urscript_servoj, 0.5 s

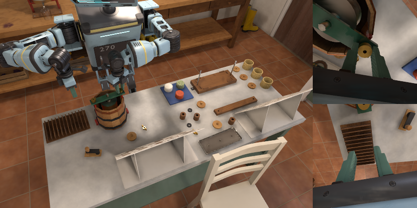R joints 127 61 -89 115 104 -100 138, 422 -297 300, 0 0 -100, 99 13 0, 33. L joints 119 4 -93 94 -82 87 -63, 410 -63 222, 1 0 -100, -46 89 0, 25. Torso joints 455. Base. Camera 1226 -202 1094, -58 26 -78, 37 93 3
servoj([2.2165, 1.0659, -1.5543, 2.0107, 1.8104, -1.7490, 2.4042]) # right
rq_move(177) # right
servoj([2.0833, 0.0662, -1.6265, 1.6382, -1.4260, 1.5137, -1.1031]) # left
rq_move(198) # left
set_torso([0.455])
set_base([0.000, 0.000, 0.0000])

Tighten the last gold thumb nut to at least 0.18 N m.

servoj([2.2152, 1.0655, -1.5551, 2.0106, 1.8096, -1.7481, 2.4041]) # right
servoj([2.0333, 0.0716, -1.5790, 1.6369, -1.4661, 1.5576, -2.2460]) # left
rq_move(255) # left
